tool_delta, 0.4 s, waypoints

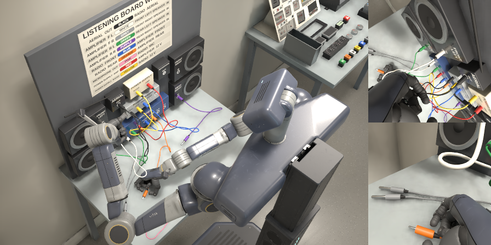R -132 1574 846, -19 86 -47, -93 0 38, 12, tips 17 28 106, 17 67 108, 6 44 74, -10 40 66, -22 39 60. L -193 1164 922, 51 23 83, 40 -92 1, 12, tips 18 -28 106, 18 -67 108, 7 -44 74, -10 -40 66, -21 -39 59. Base. Camera 1571, 2 79 62, 100 -2 0

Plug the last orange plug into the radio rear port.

R500500502500500500493t500504500i500495500m500500500r500500500l500500500 L500500500500500500499t500500500i500500499m500500500r500500500l500500500 B500500500
